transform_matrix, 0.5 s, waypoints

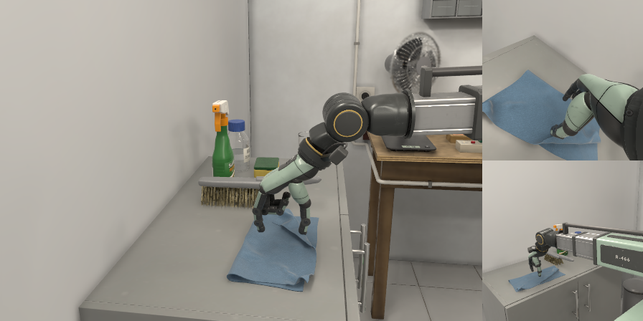R 708 75 46, -3 0 -100, 100 -4 -3, 40, tips 15 9 125, 15 86 125, 6 43 75, -10 41 66. Camera 638 828 412, 18 -94 -30, -98 -18 -3
matrix: 0.039 0.999 -0.029 0.708 0.999 -0.039 0.002 0.075 0.001 -0.029 -1.000 0.046; gripper: 0.040; thumb: 0.015 0.009 0.125; index: 0.015 0.086 0.125; middle: 0.006 0.043 0.075; ring: -0.010 0.041 0.066

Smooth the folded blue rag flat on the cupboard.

matrix: 0.038 0.997 -0.071 0.736 0.999 -0.039 -0.002 -0.004 -0.005 -0.071 -0.997 0.062; gripper: 0.013; thumb: 0.015 0.028 0.125; index: 0.015 0.065 0.126; middle: 0.005 0.043 0.074; ring: -0.010 0.041 0.065
